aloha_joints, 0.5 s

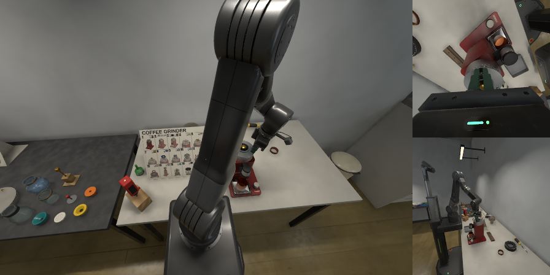R joints 41 28 101 14 53 72, 341 -275 258, 11 16 -98, -85 53 0, 8. Torso joints 535. Base. Camera -90 -8 817, 69 -6 -72, -8 -100 0
[0.721, 0.497, 1.763, 0.240, 0.922, 1.260, 0.07, 0.535, 0.000, 0.000, 0.000]

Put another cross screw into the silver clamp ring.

[0.738, 0.506, 1.757, 0.274, 0.934, 1.224, 0.01, 0.535, 0.000, 0.000, 0.000]
